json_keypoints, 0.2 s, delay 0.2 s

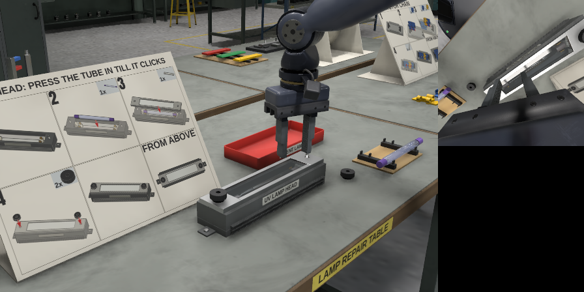R 468 -194 956, 0 0 -100, 88 48 0, 44. Base. Camera 548 700 1316, 7 -93 -37, -100 -7 0
{"arm": {"points": [468.8, -193.5, 1076.2, 440.5, -208.7, 956.2, 496.4, -178.3, 956.1]}, "base": [0.0, 0.0, 0.000]}

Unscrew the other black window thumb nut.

{"arm": {"points": [499.8, -166.3, 1076.0, 468.4, -172.7, 956.1, 530.8, -160.4, 956.0]}, "base": [0.1, 0.0, 0.000]}
